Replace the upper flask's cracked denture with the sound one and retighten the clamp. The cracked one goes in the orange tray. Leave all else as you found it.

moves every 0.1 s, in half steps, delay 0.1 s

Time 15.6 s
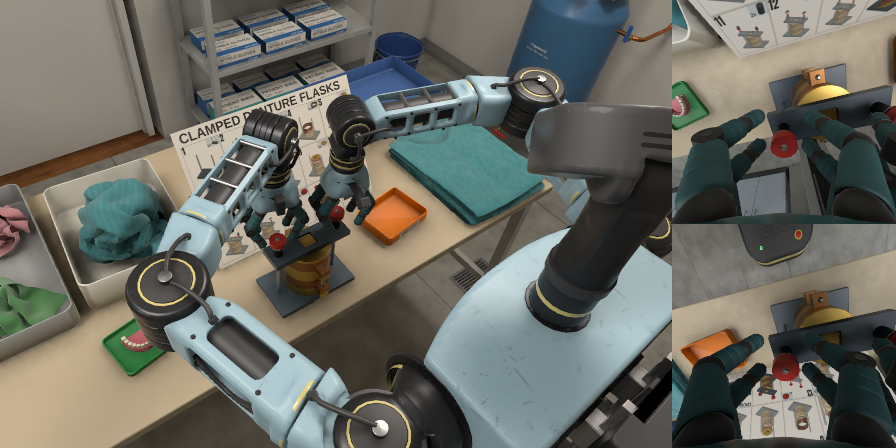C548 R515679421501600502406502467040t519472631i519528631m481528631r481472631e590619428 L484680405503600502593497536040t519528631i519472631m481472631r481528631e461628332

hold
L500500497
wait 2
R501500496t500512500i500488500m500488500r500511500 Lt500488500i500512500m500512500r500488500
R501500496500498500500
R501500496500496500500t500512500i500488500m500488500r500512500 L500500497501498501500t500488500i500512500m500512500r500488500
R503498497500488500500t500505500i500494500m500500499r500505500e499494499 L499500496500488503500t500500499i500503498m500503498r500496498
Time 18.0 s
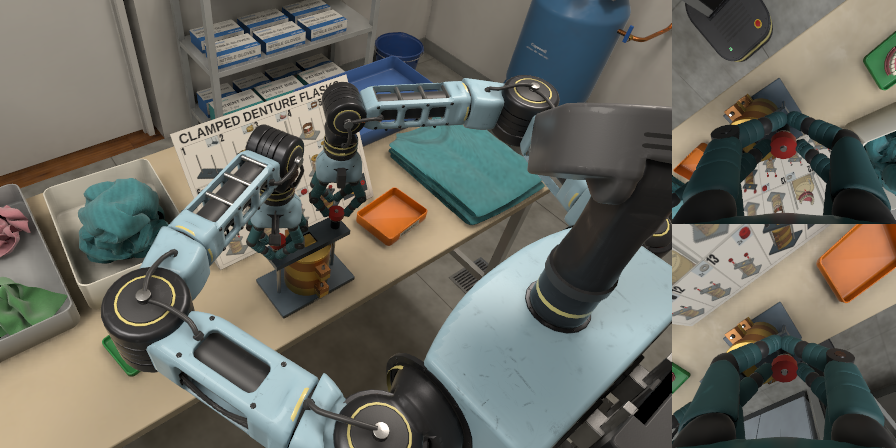C548 R511679420499600498599501513000t519491628i519504626m481520631r481480631e588624428 L487681398497600499401497485000t519510627i519495625m481479631r481520630e457627326

R490496493500396500500 L515500507499396499500e507496510
L508500503500444500500e506496509
hold
hold
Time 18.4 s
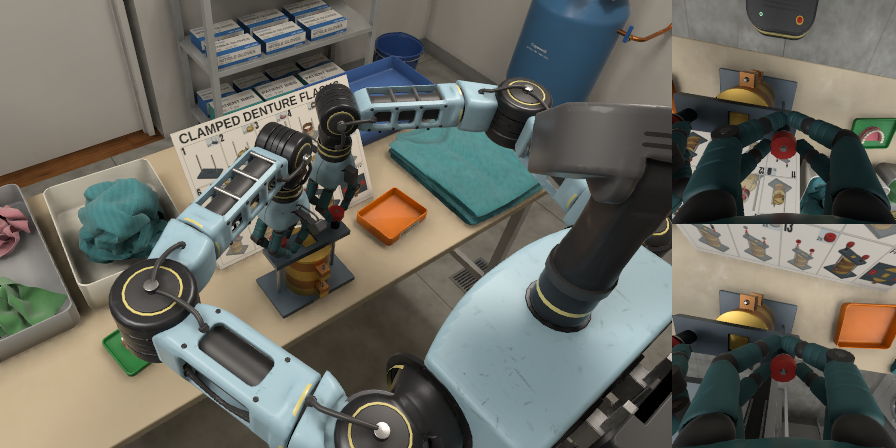C548 R512679420500600498570501571000t519491628i519504626m481519631r481479631e586624427 L489681399499600497432497427000t519510627i519495625m481480630r481520630e458626328

hold
R501496501501500501500
hold
hold
R501500499500500500500
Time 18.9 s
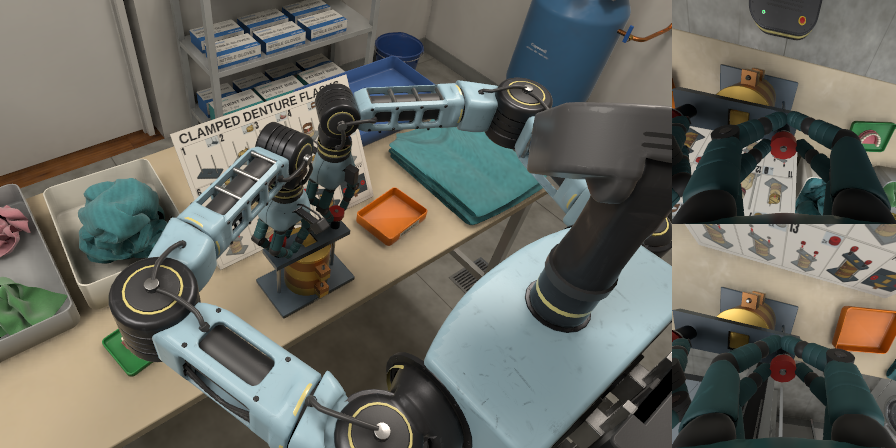C548 R512679420500600498569501573000t519491628i519504626m481519631r481479631e586624427 L489681399498600498433497426000t519510627i519495625m481479630r481520630e458626328

hold
hold
R501498499
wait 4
R501498501500502500500 L500498497500502500500
R504498504500514500500t500500499i500500499m500484494r500517494 L499500496500512500500t500502501i500497501m500515495r500486495
R508498509500554500500t500491502i500511503m500496498r500506498 L494500491500554500500t500510503i500488504m500505499r500496499
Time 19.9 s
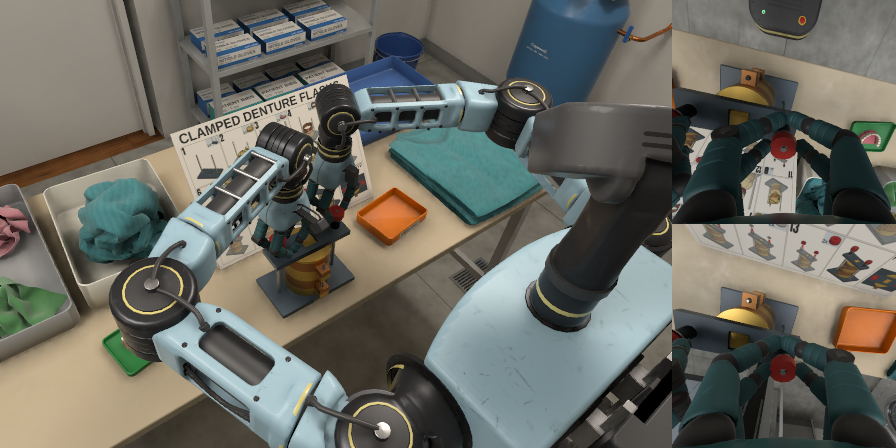C548 R512679420500600498569502573000t519491628i519504626m481519631r481479631e586624427 L489681399498600498433497426000t519510627i519495625m481479630r481520630e458626328

R514496512500600500500t500483503i500521505m500506500r500496500 L489500489500600500500t500516504i500479505m500495500r500506500
R520496509501634499500t500483503i500522505m500509500r500494500 L483498488500634500500t500515503i500480505m500493501r500508501
R524498505501648499500m500510501r500494500 L480498491500648500500m500493500r500509500
R527500499500652500500m500506501 L477498497500652500500i500493501r500505500
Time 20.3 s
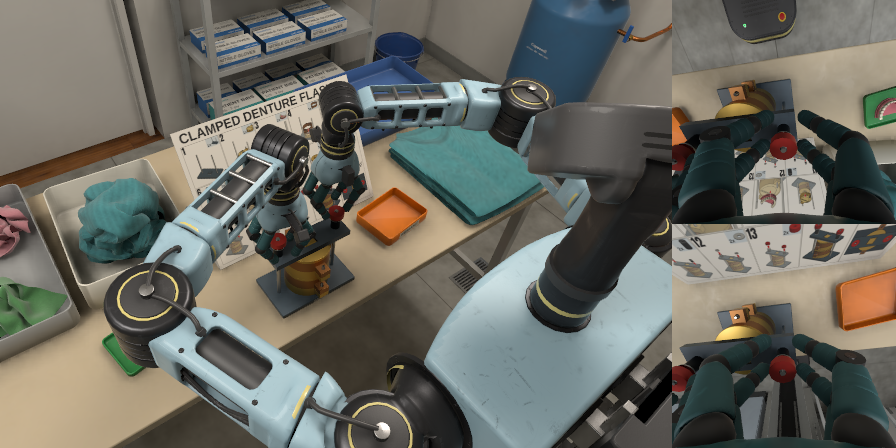C548 R511679421499600498594502534027t519477631i519520630m481523631r481475631e588624428 L487681398498600499407497464029t519524631i519479630m481476631r481524631e457626326

R527500493500652500500m500502500r500498500 L479498501500652500500m500498500r500502500
R524500490500652500500 L479498507499652501500
R520500486500652500500e514492503 L481498510501652501500
R516500482500654500500r500501500e513488502 L484498515501652501500m500501500
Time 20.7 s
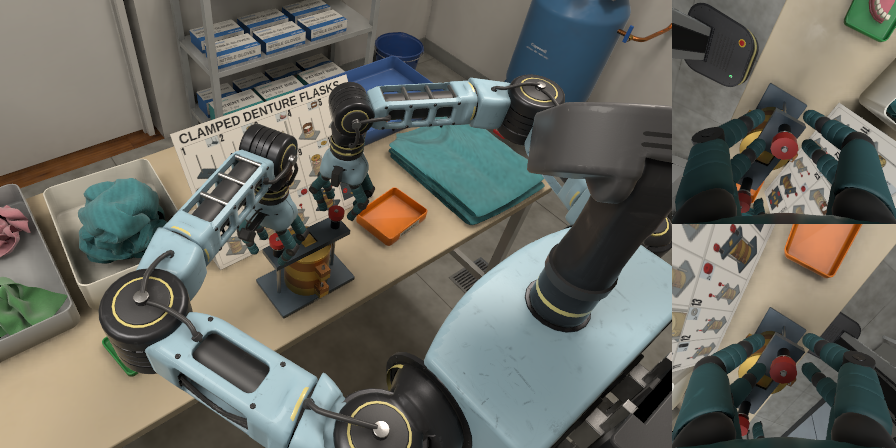C548 R512679422498600500585502448039t519472631i519527631m481528631r481471631e592624429 L484681397498600501413498550039t519528631i519472631m481471631r481529631e456627325

R513498479500654500500 L490498518501652501500
R509498475499652499500 L495500521501654501500
R502500473499652499500 L500500523500654500500
R496500473500652500500 L505500523500654500500
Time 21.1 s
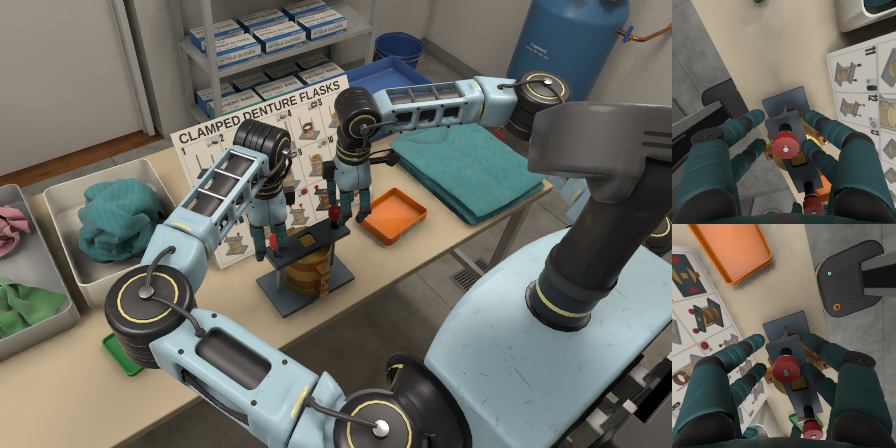C548 R513679422499600502512502401039t519472631i519527631m481528631r481472631e594622429 L482681400499600502485497599040t519528631i519472631m481472631r481529631e458628327

R492500474500654500500 L510500521501652501500
R486496477500654500500 L515498519501652501500
R485496481499644501500e482486493 L520496514501644501500
R487496487499602501500e486490494 L515496507500604500500
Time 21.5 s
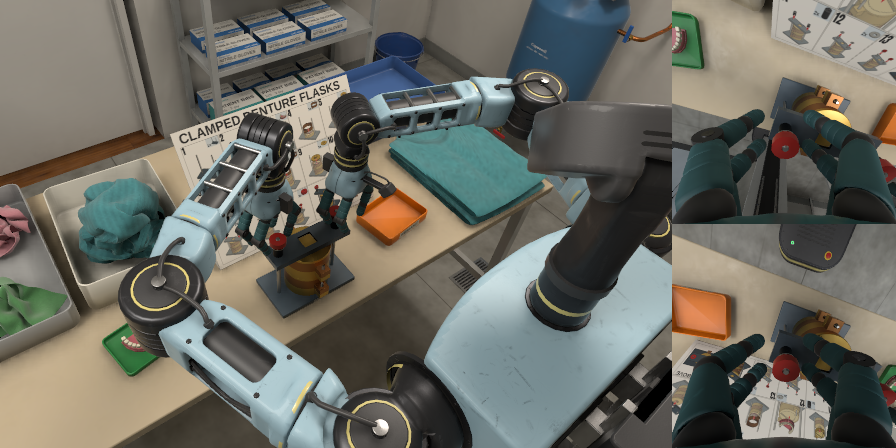C548 R514679421501600502430502429039t519472631i519527631m481528631r481472631e592621429 L482681403501600502568498573040t519528631i519472631m481472631r481528631e460628331

R493498493500556500500 L508498503
R499498496500520500500 L503498500501520499500
hold
hold
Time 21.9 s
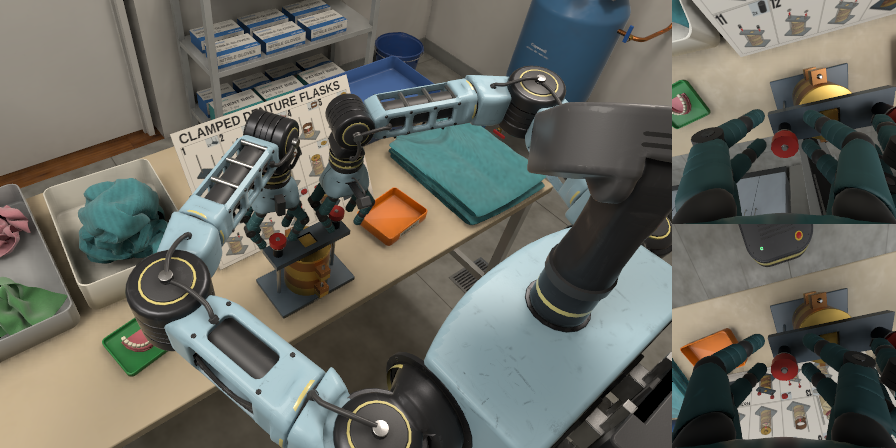C548 R514679421502600502406502467039t519472631i519527631m481528631r481472631e590619428 L484681405502600501593498536040t519528631i519472631m481472631r481528631e461628333

hold
hold
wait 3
Rt500512500i500487500m500488500r500512500 L503500497500498500500t500488500i500512500m500512500r500489500
R503500497500498500500
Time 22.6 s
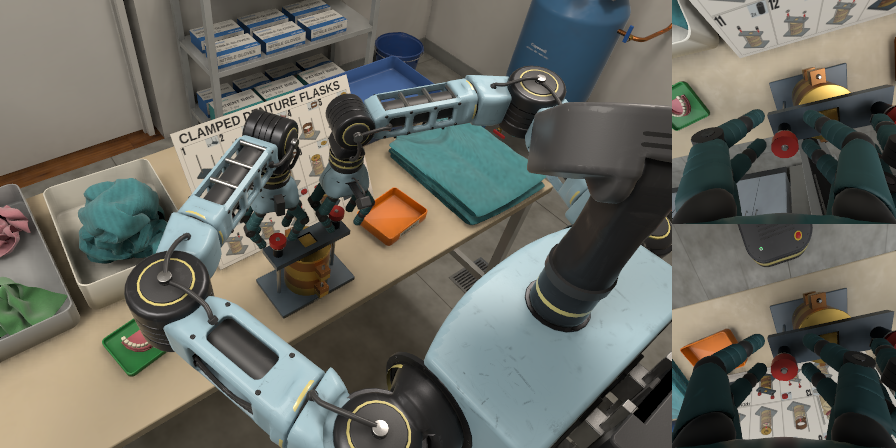C548 R514679420501600502406502466038t519473631i519527631m481528631r481472631e590619428 L484681405502600502593497536039t519527631i519472631m481472631r481528631e461628332

Rt500511500m500488500r500512500 L503498497500496500500t500489500i500512500m500512500r500488500
R504502499500488500500t500500499i500497498m500496498r500504498 L500498497500488500500i500506500m500500499r500501500
R508502503500448500500t500501498i500494496m500489496r500510496 L493498493500448500500t500499499i500503499m500506498r500496498
R515502507500402500500t500505496i500488493m500482492r500517492 L486498488500402500500t500496498i500507497m500512496r500489496
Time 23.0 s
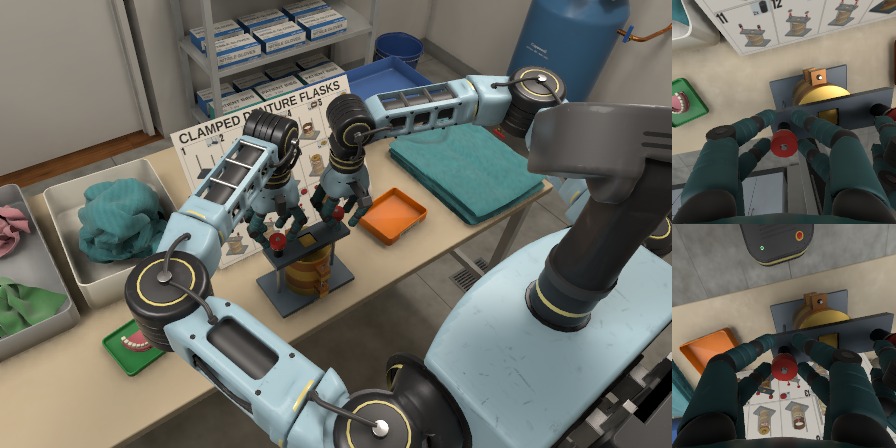C548 R514679420501600502408502462016t519483631i519515631m481522632r481479632e590619428 L484680405502600502591497541014t519515631i519485631m481478632r481523632e461628332

R515500513500368500500t500508497i500487494m500481493r500519493 L485498484500368500500t500492496i500513493m500519493r500482493e492490489
R514498517500352500500t500505498i500491496m500482493r500518493 L486498480500352500500t500490496i500515493m500521492r500479493e488494481
R511498520500348500500i500496499r500517493 L489498477500348500500t500493497r500479493e488496481
R505498520500346500500i500499500 L493498476500348500500t500497499i500506498e489496483
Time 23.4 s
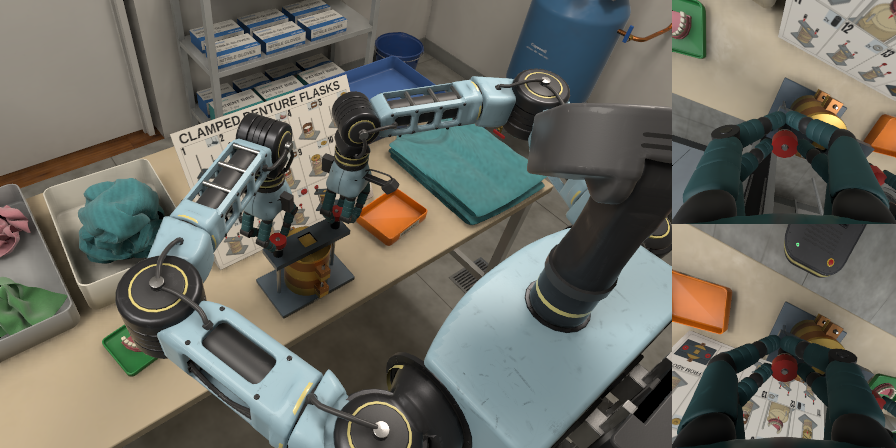C548 R514679422500600502458501409000t519490627i519504625m481521631r481480631e593621429 L482680402501600503539497592000t519508628i519495626m481481631r481521631e459627330

R500498520500348500500 L500498475499348501500i500505498e492496486
R495498521501348499500m500482493 L505498473499346501500
R491498520501348501500 L509498475499346499500
R486498517501346501500e486502497 L514500478500346500500
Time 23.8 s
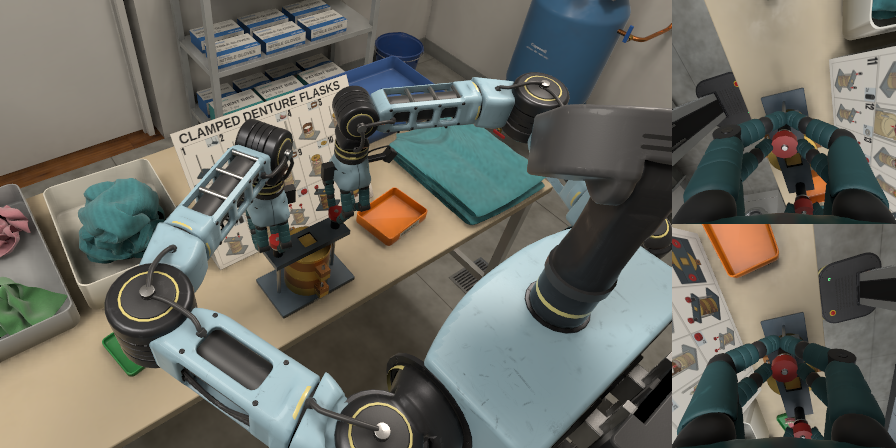C548 R512679422499600500545501410000t519489627i519504625m481521631r481480630e593623429 L483680399498600502453497588000t519508628i519496626m481481631r481521631e457627326

R483498514501346501500 L519500482500346500500
R480500508501346501500 L520500486500348500500
R479500504501348501500 L523500492499348499500
R479500498501348501500 L524500496499346499500
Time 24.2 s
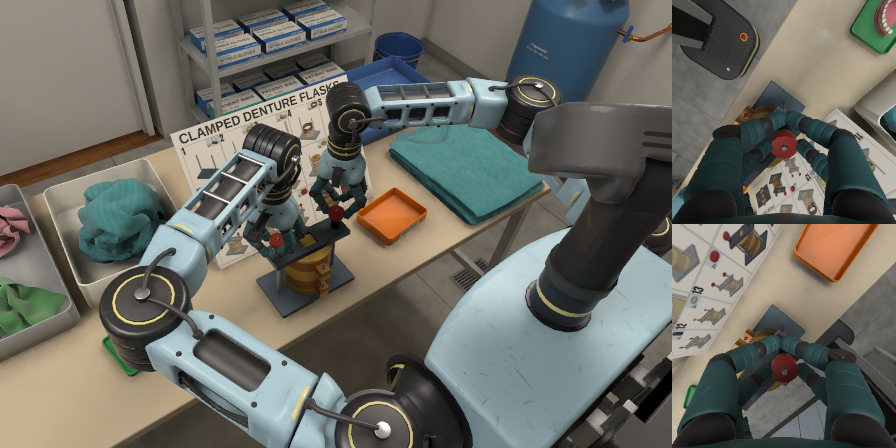C548 R511679421499600499598501479000t519489627i519504625m481521631r481480631e590623429 L485680397497600500402497518000t519508628i519496626m481480631r481521631e457626325

R479500493501348501500 L523498503499346499500
R483498488501354501500 L520498506500354500500
R490498490501396501500 L514500503500396500500
R496498493501444501500 L508500500
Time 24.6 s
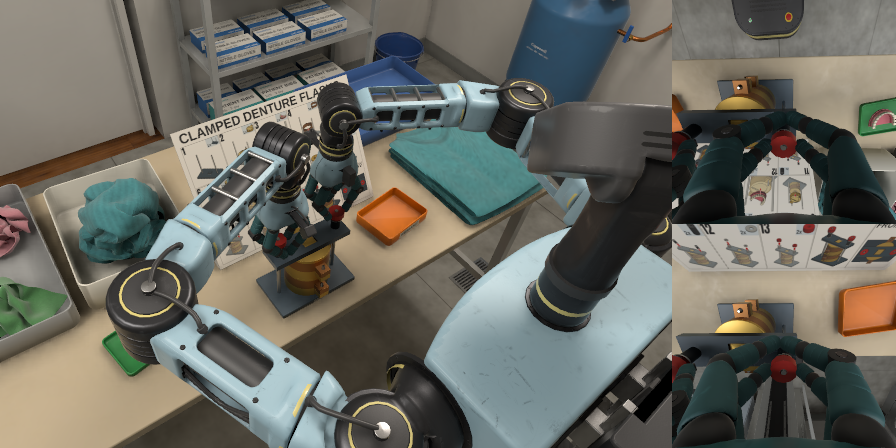C548 R512679420500600498579502561000t519489627i519504625m481520630r481479631e587625428 L488680399498600498423497437000t519508628i519496626m481480631r481520631e458626327

hold
R500498497500494500500
hold
L501500496500500500500
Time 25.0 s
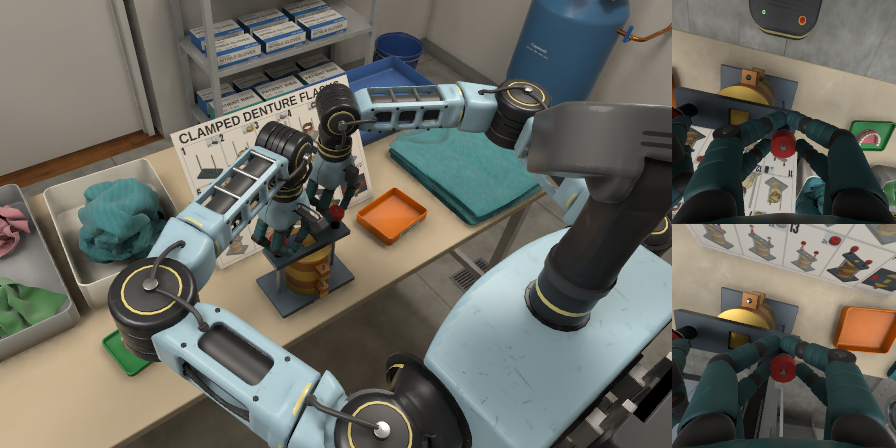C548 R512679420500600498569502573000t519489627i519504625m481520630r481479631e586625427 L489680399498600498433497426000t519508628i519496626m481480631r481520631e458626328

hold
Ri500501500m500484494r500518494 Lt500498499i500504498m500520492r500482493
R501498499500504500500t500495502i500507503m500491497r500511497 L501500496500502500500t500504501i500496501m500512495r500490496
R503498503500520500500t500487503i500518505m500502500r500500499 L497500494500520500500t500514503i500484504m500500499r500501499
R508500506501564499500t500484503i500522505m500508500r500494500 L492500491500564500500t500519503i500477505m500493500r500508500
R515500507503608500500t500488502i500518503m500508501r500493500 L486500488500610500500m500493500r500509500
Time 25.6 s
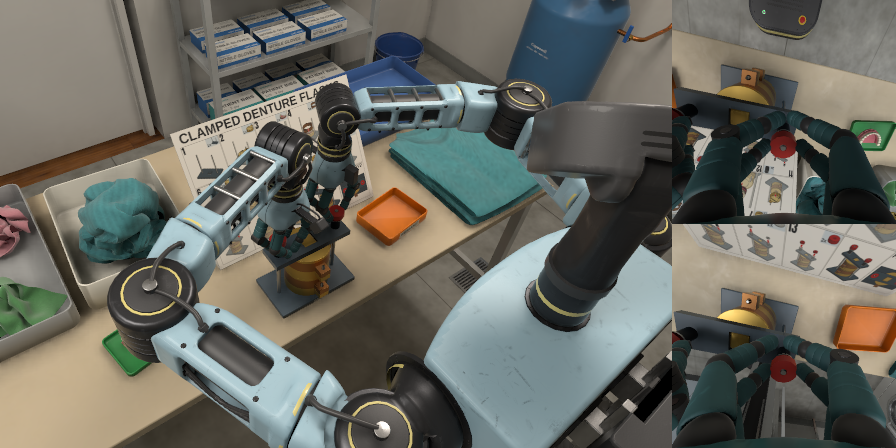C548 R512679420500600498571502570010t519484629i519510628m481521630r481478631e586625427 L489680399499600498431498427005t519513629i519491628m481478631r481520631e458626328

R521500507503636500500m500507501r500494501 L482500490499638501500m500493500
R525500503500648500500m500503501e520492506 L479500493499648501500i500495500m500497500r500503500
R527500499500652500500t500499500m500501500r500499500e523492506 L477500500499652501500
R526500495500652500500e518490505 L479500504500652500500m500501500
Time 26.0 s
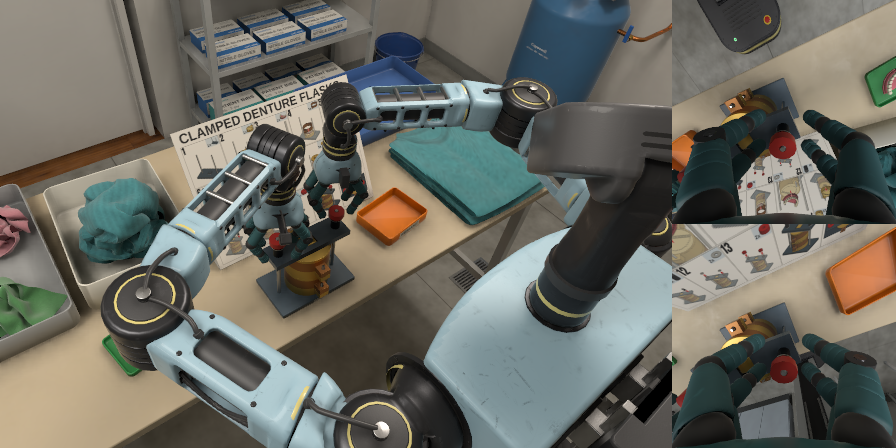C548 R511679421499600499600502508038t519473631i519527631m481528631r481471631e589624428 L486681397497600499401497489039t519528631i519473631m481471631r481528631e457627326

R523500489500652500500 L480500508500652500500
R520500483500652500500 L483500511500652500500
R517498480500652500500 L490500515500654500500
R513498476500654500500 L494500520501654501500
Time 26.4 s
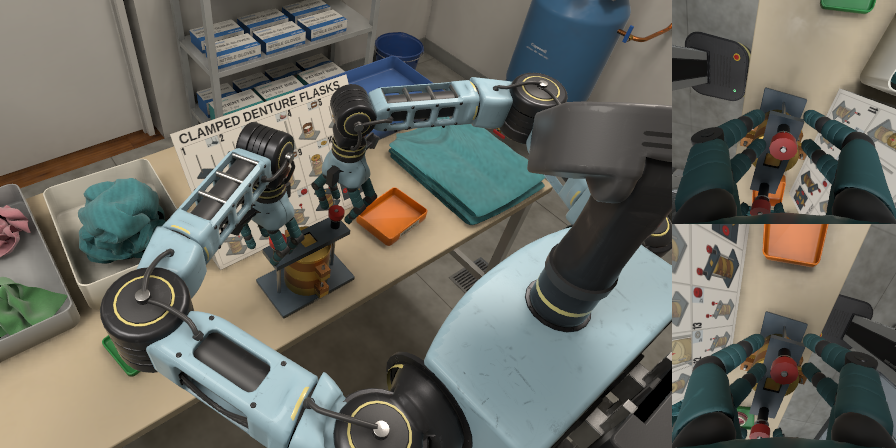C548 R512679422498600501568502427040t519472631i519528631m481528631r481472631e593623429 L483681398498600501429498571040t519528631i519472631m481472631r481528631e457627326

R507498476499654501500 L501498521501654501500
R502498476499652501500 L505498523501652501500
R496498476499652501500e487488496 L510498521500652500500
R492500477499652499500 L511498520500652500500
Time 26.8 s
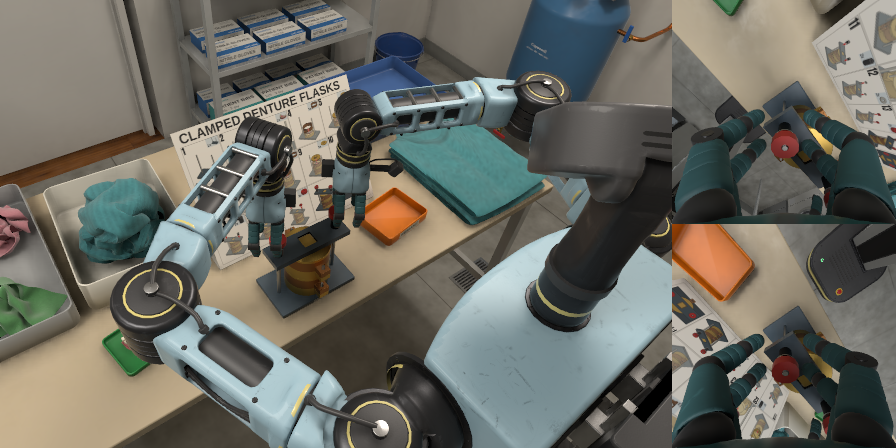C548 R514679422499600502485502401040t519472631i519528631m481528631r481472631e594622429 L482681401500600502512498599040t519528631i519472631m481472631r481528631e459628329

R486500480499652499500 L515498516501652499500
R485498481500638500500 L517498512503638500500
R489498489500594500500 L513500507503594500500
hold
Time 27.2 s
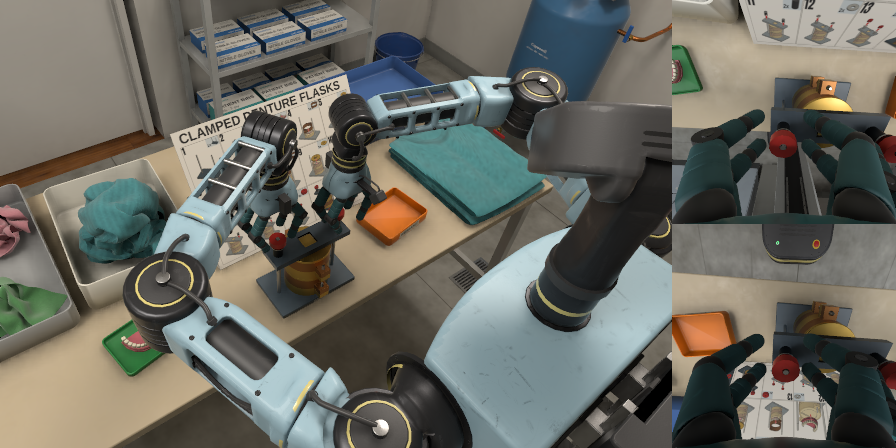C548 R514679421501600502415502448040t519472631i519528631m481528631r481472631e591620428 L484681404502600502584497554040t519528631i519472631m481472631r481528631e461628332

L504498499500516500500
hold
hold
Rt500502500i500498500m500498500r500502500 L500498497500498500500t500498500i500502500m500503500r500498500
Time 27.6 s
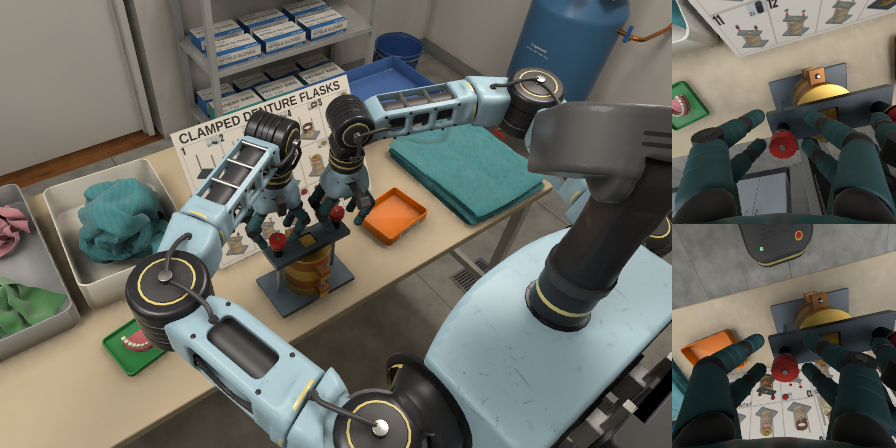C548 R515679421502600502406502467040t519472631i519528631m481528631r481472631e590620428 L484681405502600502593497536040t519528631i519472631m481472631r481528631e461628333

R503498497501498501500t500512500i500489500m500488500r500512500 L499498499t500488500i500512500m500512500r500489500
L499498499500496500500m500512500
R501498499500488500500t500511500i500489500m500489500r500512500 L499498499500488500500t500490500i500511500m500511500r500489500
R508498503500448500500t500499499i500499499m500497498r500502499 L496500493500448500500t500495500i500505500m500499499r500501500
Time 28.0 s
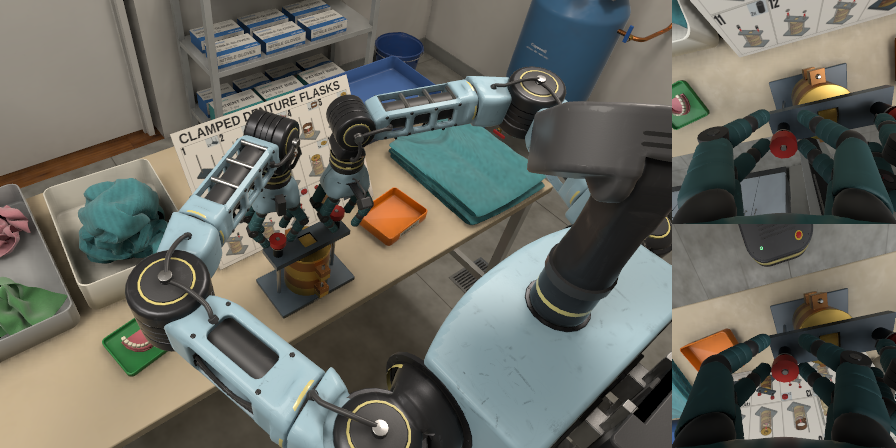C548 R515679421501600502406502466023t519481631i519521631m481522632r481479631e590620428 L484681405502600501593497537023t519519631i519480631m481478632r481522631e461628333

R514500509500400500500t500501498i500495497m500490496r500509496 L489500489500400500500t500499499i500502499m500506498r500496499
R517500514500366500500t500505497i500489495m500483493r500516493 L486500483500366500500t500496498i500507497m500513496r500490497e490496487
R515498516500352500500t500507497i500488495m500481493r500517493 L486498480501352501500t500492496i500513494m500520493r500482494e488492481
R511498520500350500500m500481493 L490498476501350501500t500490496i500516493m500522491r500479492
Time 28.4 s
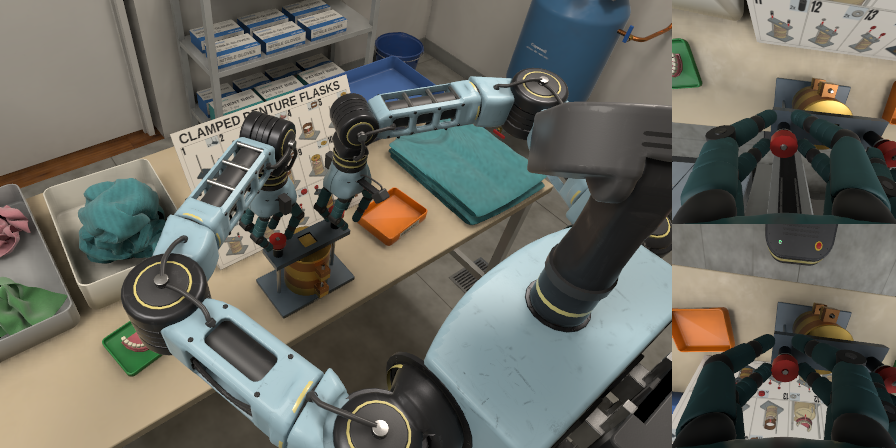C548 R514679421500600502431502428013t519485629i519514628m481522631r481480631e592621429 L483681403502600502567497574012t519514630i519486630m481479632r481522631e460628331

R507498521500348500500 L495498474500348500500t500493497i500511495
R501496524501348499500i500499500 L500498475499346499500t500497499i500506497
R495496524501346499500 L506498475499346499500
R490496521501348501500e489500497 L510498476500346500500
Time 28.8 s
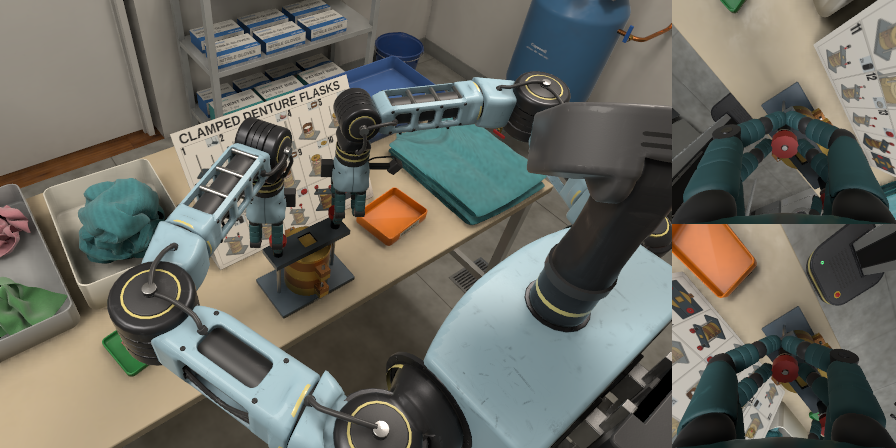C548 R513679422499600501513501401000t519489627i519505625m481522631r481481630e594623429 L482681400499600503484497599000t519508628i519495626m481481631r481521631e458627327

R487496518501348501500 L513498479500348500500
R483496514501348501500 L517498483499348499500
R481496510501346501500 L521498488499348499500
R480496503501346501500 L523498492499346499500
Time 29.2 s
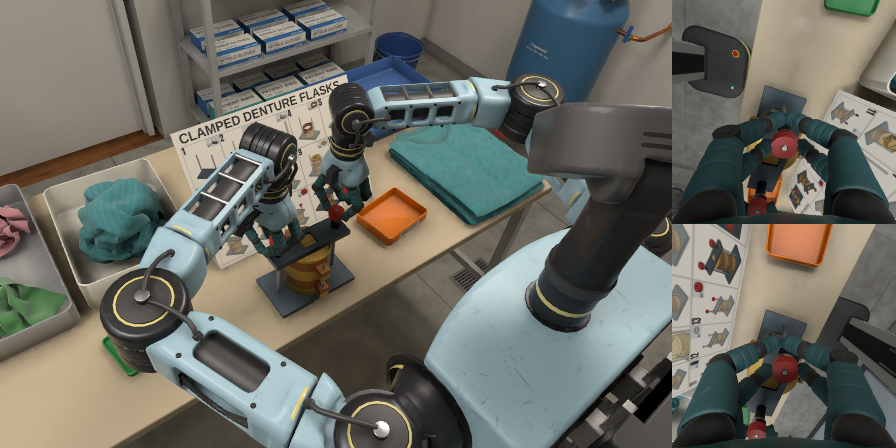C548 R512679422499600499585501448000t519490627i519506626m481521631r481480630e591623429 L484681398497600502413497550000t519508628i519495626m481481631r481521631e457627325

R482496498501348501500 L523498498499346499500e506494509
R480498494501348501500 L523498503499346499500e510492516
R482498490501356501500m500483493 L521498507500354500500e511492517
R486498491500396500500 L517498506500396500500
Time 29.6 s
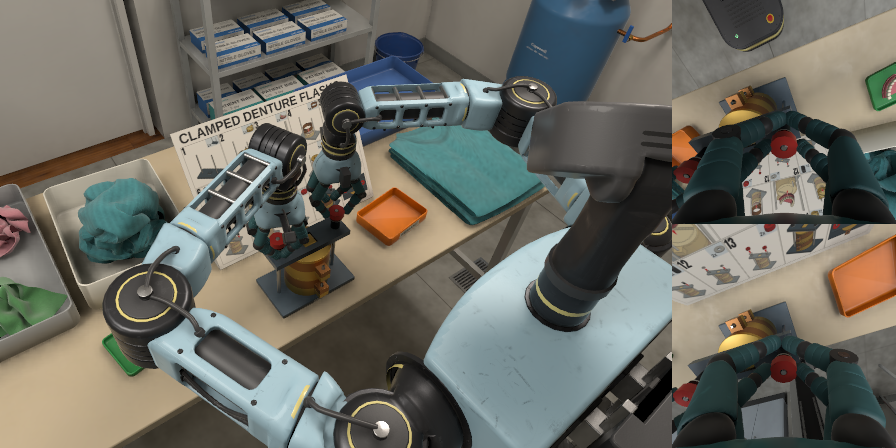C548 R511679420499600498594501534000t519490627i519506626m481520631r481479631e588624428 L487681398498600498407497463000t519508628i519495626m481480631r481520631e457626327

R493498496500444500500
hold
hold
hold
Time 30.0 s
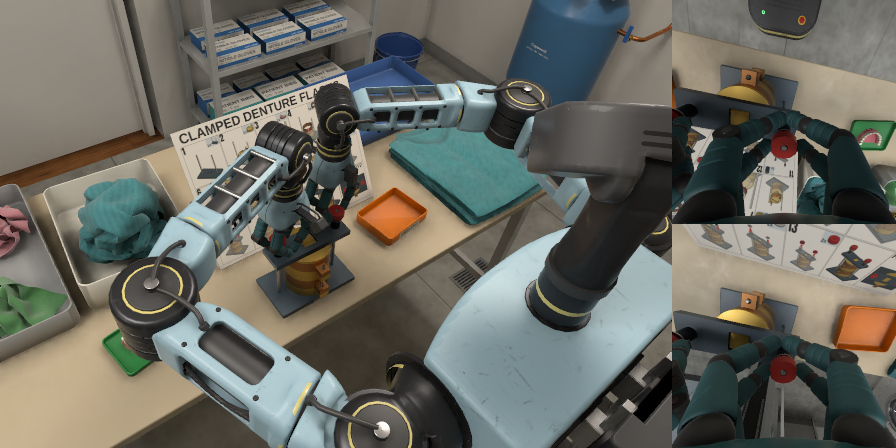C548 R512679420500600498569501572000t519490627i519506626m481520631r481479631e586624427 L489681399499600498433497426000t519508628i519495626m481480631r481520631e458626328

L503500497500500500500
hold
hold
R501498499500500500500
hold
hold
hold
R501498499500500500500
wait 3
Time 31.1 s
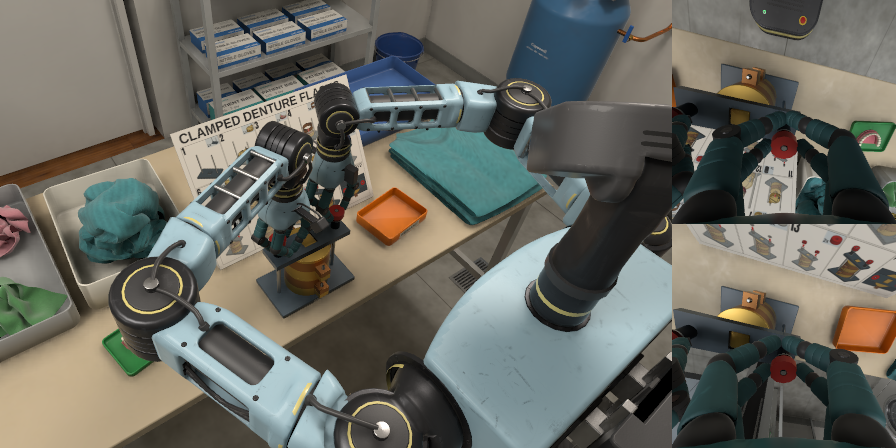C548 R512679420500600497568502573000t519490627i519506626m481520631r481479631e586625427 L489681399499600498433497425000t519508628i519495626m481480631r481520631e458626328

R501498499501504501500 L501498496500504500500
R501496501501514501500t500498501i500503501m500487495r500514495 L500498494500514500500t500500499i500501499m500517494r500484494
R508496506501554501500t500491503i500512504m500497499r500505499 L496498490500554500500t500509502i500490503m500506498r500495498
R514496509503600500500t500484503i500520505m500506500r500495500 L489496486500600500500t500518504i500479505m500495500r500505500
R520496509501634499500t500485503i500519505m500508501r500493501 L483498486500634500500t500518503i500478504m500492500r500507500
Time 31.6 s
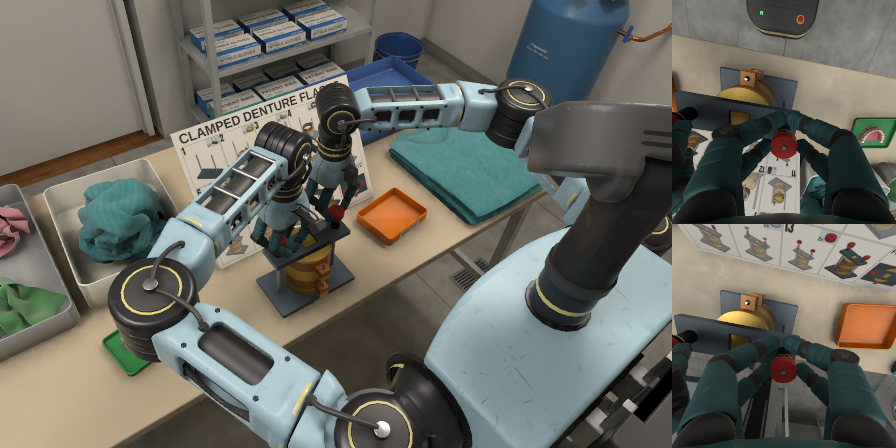C548 R511679420500600498575502566006t519487628i519509627m481520631r481478631e586624427 L488680399498600498427497432000t519510628i519494627m481480631r481521631e458626328

R525496503500648500500i500513502m500509500r500493500 L480498491500650500500m500492499r500508500
R527498499500652500500m500505501 L477500497499652501500m500494500r500505500
R526500495500652500500i500503500m500502500r500499500 L477500502499652501500m500498500r500502500
R524502490500652500500 L477500508500654500500
